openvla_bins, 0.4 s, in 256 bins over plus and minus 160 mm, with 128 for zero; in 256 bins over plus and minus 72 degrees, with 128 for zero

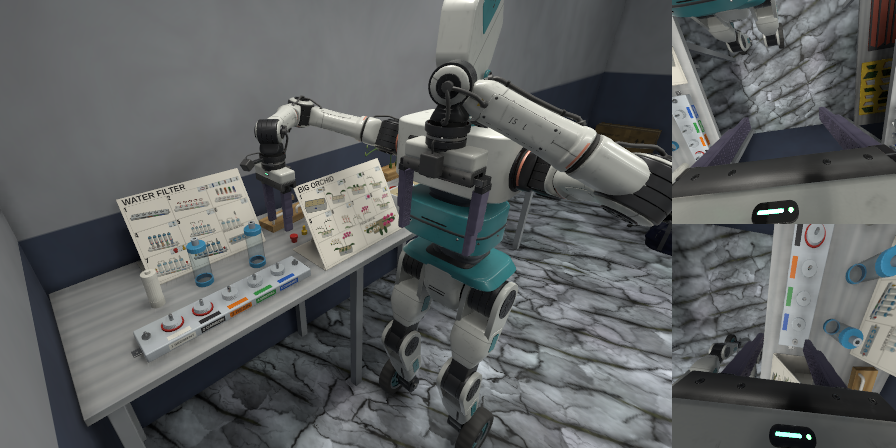R -161 -8 1020, 3 88 48, -67 -34 66, 74. L 181 17 651, 3 88 48, 66 34 -66, 128. Base. Camera 1516, -2 -88 -48

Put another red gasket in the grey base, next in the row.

128 128 128 128 128 128 147 128 128 128 128 128 128 255 29 128 128
